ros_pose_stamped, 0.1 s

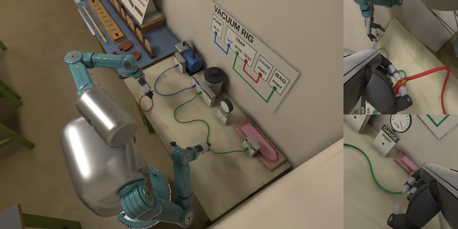R 432 -127 93, 12 0 -99, 99 2 12, 14, tips 17 26 106, 17 68 108, 6 43 74. L 347 303 148, 21 2 -98, -9 100 0, 4, tips 18 -33 107, 18 -59 108, 7 -44 67. Base. Camera 172 -425 1179, 19 46 -87, 88 -48 -6
right_pose: {position: {x: 0.4316, y: -0.1272, z: 0.0933}, orientation: {x: 0.699, y: 0.713, z: 0.044, w: 0.042}}
right_gripper: {position: 0.0143}
right_thumb: {thumb_x: 0.0168, thumb_y: 0.0264, thumb_z: 0.1060}
right_index: {index_x: 0.0171, index_y: 0.0679, index_z: 0.1076}
right_middle: {middle_x: 0.0065, middle_y: 0.0434, middle_z: 0.0740}
left_pose: {position: {x: 0.3468, y: 0.3029, z: 0.1479}, orientation: {x: -0.044, y: 0.993, z: 0.005, w: 0.107}}
left_gripper: {position: 0.0040}
left_thumb: {thumb_x: 0.0180, thumb_y: -0.0326, thumb_z: 0.1067}
left_index: {index_x: 0.0182, index_y: -0.0590, index_z: 0.1079}
left_middle: {middle_x: 0.0066, middle_y: -0.0441, middle_z: 0.0667}
base: {forward: 0.0000, left: 0.0000, turn_left: 0.000}

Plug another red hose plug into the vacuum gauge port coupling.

right_pose: {position: {x: 0.4316, y: -0.1272, z: 0.0933}, orientation: {x: 0.699, y: 0.713, z: 0.045, w: 0.042}}
right_gripper: {position: 0.0139}
right_thumb: {thumb_x: 0.0168, thumb_y: 0.0260, thumb_z: 0.1062}
right_index: {index_x: 0.0177, index_y: 0.0684, index_z: 0.1076}
right_middle: {middle_x: 0.0065, middle_y: 0.0433, middle_z: 0.0734}
left_pose: {position: {x: 0.3489, y: 0.2809, z: 0.1636}, orientation: {x: -0.036, y: 0.994, z: 0.004, w: 0.107}}
left_gripper: {position: 0.0002}
left_thumb: {thumb_x: 0.0184, thumb_y: -0.0348, thumb_z: 0.1050}
left_index: {index_x: 0.0191, index_y: -0.0560, index_z: 0.1059}
left_middle: {middle_x: 0.0066, middle_y: -0.0441, middle_z: 0.0666}
base: {forward: 0.0001, left: 0.0003, turn_left: 0.000}
